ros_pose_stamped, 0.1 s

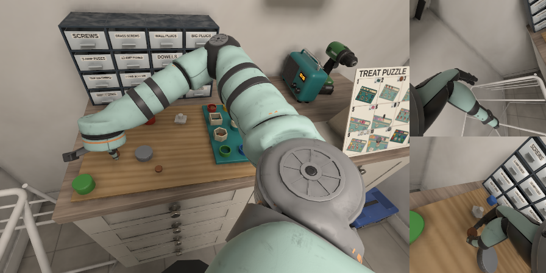R 492 -194 50, 1 0 -100, 88 -48 1, 9, tips 13 23 104, 13 53 105, 6 36 55. L 480 203 369, 0 0 -100, -100 0 0, 81, tips 13 10 103, 18 -89 104, 3 -90 105. Base. Head -52 42. Camera 93 -65 493, 39 -58 -71, -78 -62 7
right_pose: {position: {x: 0.4916, y: -0.1938, z: 0.0504}, orientation: {x: 0.861, y: 0.509, z: 0.006, w: 0.001}}
right_gripper: {position: 0.0091}
right_thumb: {thumb_x: 0.0128, thumb_y: 0.0229, thumb_z: 0.1043}
right_index: {index_x: 0.0128, index_y: 0.0529, index_z: 0.1050}
right_middle: {middle_x: 0.0058, middle_y: 0.0364, middle_z: 0.0547}
left_pose: {position: {x: 0.4798, y: 0.2027, z: 0.3688}, orientation: {x: 0.708, y: -0.707, z: 0.000, w: 0.000}}
left_gripper: {position: 0.0806}
left_thumb: {thumb_x: 0.0127, thumb_y: 0.0103, thumb_z: 0.1033}
left_index: {index_x: 0.0178, index_y: -0.0890, index_z: 0.1043}
left_middle: {middle_x: 0.0034, middle_y: -0.0895, middle_z: 0.1052}
base: {forward: 0.0000, left: 0.0000, turn_left: 0.000}
head: {pan: -0.899, tilt: 0.738}

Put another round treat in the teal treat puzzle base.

right_pose: {position: {x: 0.4719, y: -0.2188, z: 0.0560}, orientation: {x: 0.900, y: 0.435, z: 0.001, w: 0.002}}
right_gripper: {position: 0.0000}
right_thumb: {thumb_x: 0.0128, thumb_y: 0.0304, thumb_z: 0.1021}
right_index: {index_x: 0.0138, index_y: 0.0465, index_z: 0.1029}
right_middle: {middle_x: 0.0058, middle_y: 0.0369, middle_z: 0.0536}
left_pose: {position: {x: 0.4804, y: 0.2028, z: 0.3689}, orientation: {x: 0.708, y: -0.707, z: 0.000, w: 0.001}}
base: {forward: 0.0001, left: 0.0000, turn_left: 0.000}
head: {pan: -0.897, tilt: 0.737}
